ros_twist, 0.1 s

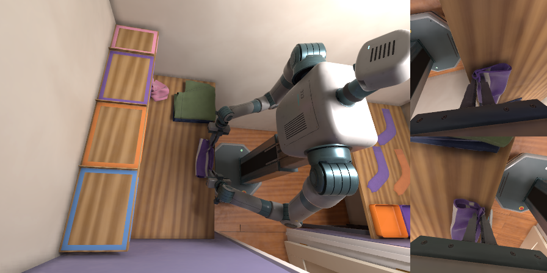R 332 -56 25, 13 40 -91, -99 -1 -14, 12. L 333 126 24, 12 -55 -83, 99 0 14, 13. Base. Camera 577 339 1202, -16 -35 -92, -98 -1 17

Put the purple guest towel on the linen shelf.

right_twist: {linear: {x: 0.020, y: 0.005, z: 0.110}, angular: {x: -0.08, y: -0.15, z: -0.07}}
right_gripper: {position: 0.006}
left_twist: {linear: {x: 0.011, y: 0.002, z: 0.106}, angular: {x: -0.01, y: -0.17, z: 0.06}}
left_gripper: {position: 0.007}
cmd_vel: {linear: {x: 0.000, y: 0.000}, angular: {z: 0.00}}
